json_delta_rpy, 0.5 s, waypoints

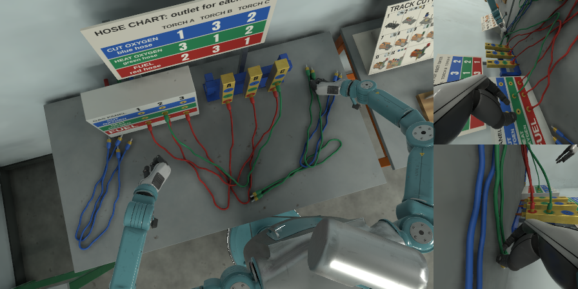R 647 -296 13, 71 -1 -71, 6 100 5, 3, tips 14 34 124, 16 60 125, 6 44 74. L 447 402 256, 57 30 -77, -47 88 0, 10, tips 15 -29 124, 15 -64 126, 7 -43 74. Base. Camera 268 243 1274, 18 -5 -98, -27 -96 0

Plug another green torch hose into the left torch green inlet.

{"right": {"position": {"x": 0.0, "y": 0.4, "z": -1.4}, "rotation": {"roll": 0.0, "pitch": 0.1, "yaw": 0.0}, "grip": 0.00, "thumb": {"thumb_x": 0.8, "thumb_y": 5.0, "thumb_z": 0.1}, "index": {"index_x": 0.0, "index_y": -5.6, "index_z": 0.2}, "middle": {"middle_x": 0.0, "middle_y": 0.0, "middle_z": 0.1}}, "left": {"position": {"x": 0.4, "y": -0.1, "z": -0.2}, "grip": 0.11, "thumb": {"thumb_x": -0.1, "thumb_y": 0.1, "thumb_z": 0.1}, "index": {"index_x": -0.1, "index_y": 0.4, "index_z": 0.0}, "middle": {"middle_x": 0.0, "middle_y": -0.1, "middle_z": 0.2}}, "base": {"forward": 0.3, "left": 0.0, "turn_left": 0.0}}
